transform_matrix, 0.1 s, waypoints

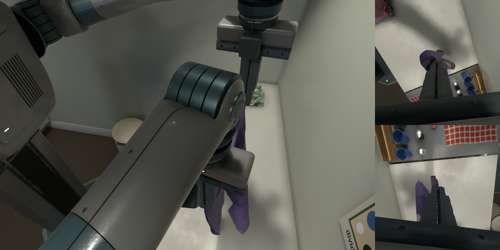R 625 -144 358, 7 -1 -100, -97 25 -7, 3. L 680 69 452, 7 -1 -100, 97 -25 7, 2. Base. Camera 624 -320 772, -13 66 -74, 98 19 -1
right matrix: -0.246 -0.967 0.068 0.625 -0.969 0.246 -0.013 -0.144 -0.004 -0.069 -0.998 0.358; gripper: 0.003
left matrix: 0.247 0.966 0.073 0.680 0.969 -0.247 -0.009 0.069 0.009 0.073 -0.997 0.452; gripper: 0.002
base: 0.000 0.000 0.000

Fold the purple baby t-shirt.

right matrix: -0.249 -0.966 0.065 0.627 -0.969 0.248 -0.020 -0.140 0.003 -0.068 -0.998 0.357; gripper: 0.002
left matrix: 0.247 0.966 0.072 0.682 0.969 -0.246 -0.018 0.073 0.000 0.074 -0.997 0.451; gripper: 0.000
base: 0.000 0.002 0.001
